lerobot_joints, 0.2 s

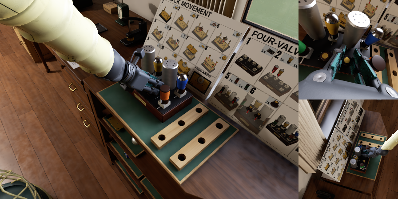R joints 133 19 22 111 42 28 118, 851 -160 108, 69 6 -72, 9 -100 0, 25. Torso joints 580. Camera 553 -599 596, 37 58 -73, 84 -54 -1
{"j1.pos": 132.8, "j2.pos": 19.4, "j3.pos": 21.8, "j4.pos": 111.4, "j5.pos": 42.1, "j6.pos": 27.7, "j7.pos": 118.1, "grip.pos": 22, "t1.pos": 579.8}

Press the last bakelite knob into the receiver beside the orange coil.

{"j1.pos": 132.5, "j2.pos": 19.5, "j3.pos": 22.0, "j4.pos": 111.4, "j5.pos": 41.7, "j6.pos": 28.1, "j7.pos": 118.3, "grip.pos": 0, "t1.pos": 579.7}
